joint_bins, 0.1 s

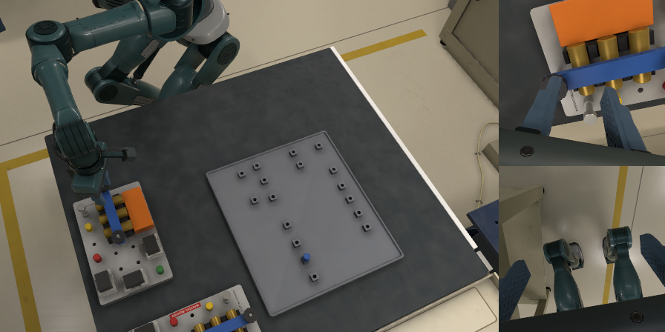R joints 104 15 -70 88 -76 114 -101, 416 -29 228, 0 0 -100, 0 -100 0, 110. L joints 97 -9 85 86 83 96 60, 439 488 99, 0 1 -100, 67 74 1, 40. Torso joints 164. Base. Camera 516 1039 1034, -35 -37 -86, -77 63 4

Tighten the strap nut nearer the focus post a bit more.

128 128 128 128 128 128 128 255 128 127 127 129 128 129 143 93 128 128 128 128
